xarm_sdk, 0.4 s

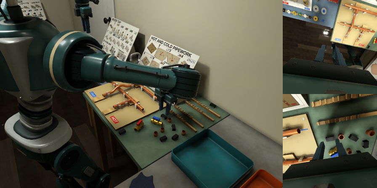R 401 -364 51, 0 0 -100, -34 -94 0, 36. L 444 151 363, 0 0 -100, -40 -92 0, 30. Base. Camera -301 -658 683, 70 43 -58, 53 -85 1
right.set_servo_cartesian([401.4, -364.3, 51.0, -179.8, 0.1, -19.8])
right.set_gripper_position(276)
left.set_servo_cartesian([443.8, 150.9, 362.9, -180.0, -0.1, -23.5])
left.set_gripper_position(234)
base.move(0.0, 0.0, 0.0)

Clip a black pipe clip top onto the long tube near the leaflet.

right.set_servo_cartesian([400.3, -365.3, 36.5, -180.1, 0.0, -20.4])
left.set_servo_cartesian([443.7, 150.9, 363.0, -180.0, -0.1, -23.6])
